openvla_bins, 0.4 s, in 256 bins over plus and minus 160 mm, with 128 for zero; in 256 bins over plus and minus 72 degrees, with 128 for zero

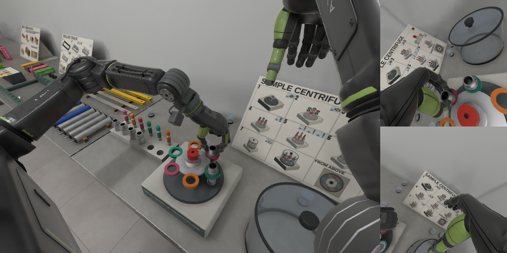R 173 -108 333, 2 78 62, 67 -48 57, 96, tips 15 -12 123, 21 106 124, 4 106 125, -13 107 122, -28 104 102. L 69 65 543, 3 78 62, -100 -3 9, 17, tips 15 -29 124, 24 -62 125, 6 -60 125, -10 -43 56, -22 -42 50. Base. Camera 550, -3 -78 -62

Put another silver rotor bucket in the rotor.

128 128 128 128 128 128 255 128 128 128 128 128 128 128 128 128 128 128 128 128 128 128 128 129 129 128 128 128 57 127 146 133 129 118 131 128 118 131 128 128 128 128 128 128 128 128 128
